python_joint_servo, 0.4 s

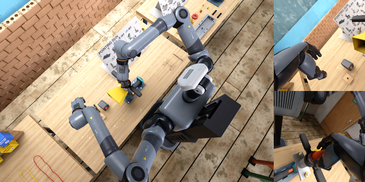R joints 103 49 -74 110 138 -63 -48, 391 92 340, -2 2 -100, -56 83 2, 40, tips 17 18 123, 26 75 125, 6 75 124, -13 41 65. L joints 32 135 -31 128 131 -36 -5, 471 369 334, 0 -1 -100, -94 34 0, 53, tips 16 -12 124, 27 -81 125, 6 -81 125, -13 -40 66. Torso joints 620. Base. Camera 111 330 1302, 18 -23 -96, -78 -63 0
right.servo_j([1.795, 0.848, -1.287, 1.913, 2.416, -1.092, -0.834])
right.gripper.move(0.040)
right.move_thumb(0.017, 0.018, 0.123)
right.move_index(0.026, 0.075, 0.125)
right.move_middle(0.006, 0.075, 0.124)
right.move_ring(-0.013, 0.041, 0.065)
left.servo_j([0.552, 2.358, -0.544, 2.241, 2.287, -0.622, -0.083])
left.gripper.move(0.053)
left.move_thumb(0.016, -0.012, 0.124)
left.move_index(0.027, -0.081, 0.125)
left.move_middle(0.006, -0.081, 0.125)
left.move_ring(-0.013, -0.040, 0.066)
torso.move(0.620)
base.move(0.000, 0.000, 0.000)

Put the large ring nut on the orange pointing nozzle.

right.servo_j([1.869, 0.868, -1.215, 1.833, 2.501, -1.204, -0.805])
right.move_index(0.026, 0.074, 0.125)
right.move_middle(0.006, 0.076, 0.124)
right.move_ring(-0.013, 0.041, 0.067)
left.servo_j([0.550, 2.358, -0.542, 2.241, 2.285, -0.621, -0.081])
left.move_thumb(0.016, -0.011, 0.124)
